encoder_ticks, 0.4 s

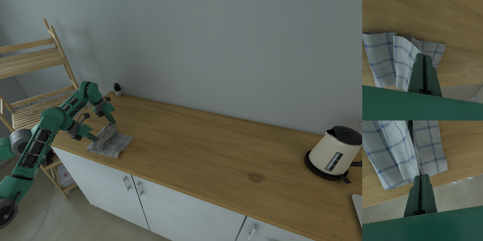R joints -49 41 16 60 123 116 139, 514 248 963, 47 7 -88, 65 -70 30, 2. L joints 16 22 48 48 144 132 -16, 619 357 954, 26 -14 -95, 65 -70 29, 3. Torso joints 232. Base. Camera 636 -574 1655, 32 71 -63, 90 -43 -3
1485,2515,2229,2735,3446,3371,3626,2,2226,2297,2595,2590,3690,3548,1871,3,232,0,0,2048

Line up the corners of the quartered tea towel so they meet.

1570,2545,2189,2685,3590,3351,3621,0,2151,2404,2502,2488,3614,3485,1937,0,232,0,0,2048
